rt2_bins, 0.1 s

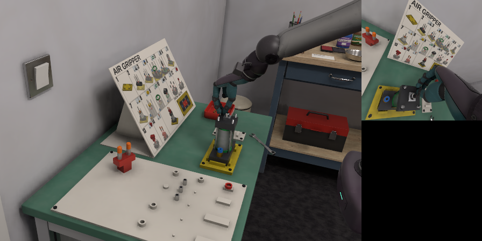R 511 -61 149, -1 0 -100, 92 -38 -1, 0, tips 15 40 125, 24 55 125, 6 56 125, -10 42 56, -22 42 51. Base. Camera 344 881 588, 27 -85 -46, -94 -33 6

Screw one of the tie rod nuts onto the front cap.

0 128 128 128 128 128 110 255 128 128 128 128 128 128 128 128 128 128 128 128 128 128 128 128 128 128
